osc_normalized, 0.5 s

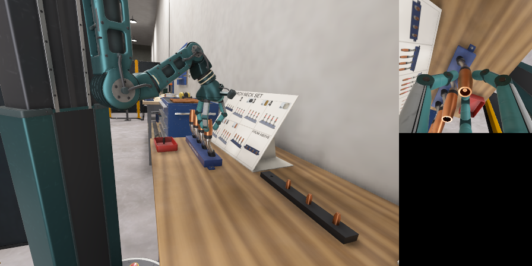R 238 260 142, 0 0 -100, -84 -55 0, 32, tips 0 -25 152, 20 12 152, -22 12 151. Base. Camera 415 -341 283, -32 91 -26, 94 34 4

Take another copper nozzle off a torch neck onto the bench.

[-0.101, 0.083, 0.345, 0.007, -0.002, 0.041, 0.41, 0.000, -0.008, 0.003, 0.000, 0.000, 0.000, 0.007, 0.000, 0.002, 0.000, 0.000, 0.000]
